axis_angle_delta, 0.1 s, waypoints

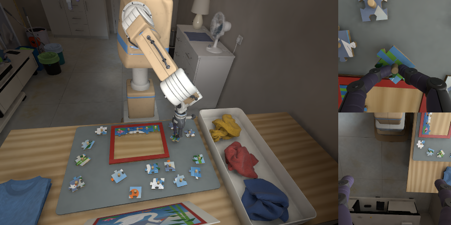R 278 54 616, 0 0 -100, 0 100 0, 126, tips 0 -74 146, 0 74 147. L -169 388 78, 0 0 -100, -12 99 0, 7, tips 0 12 146, 0 -11 146. Base. Camera 59 970 805, -21 -71 -68, -98 19 10

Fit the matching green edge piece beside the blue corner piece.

right position: 0.0 0.0 0.0; rotation: 1.00 0.03 0.01 0.1
left position: 2.8 -1.6 0.0; rotation: -0.05 -0.03 1.00 9.0; gripper: 0.0; thumb: 0.0 -0.9 -0.4; index: 0.0 1.3 -0.6
base: 0.0 0.0 0.0
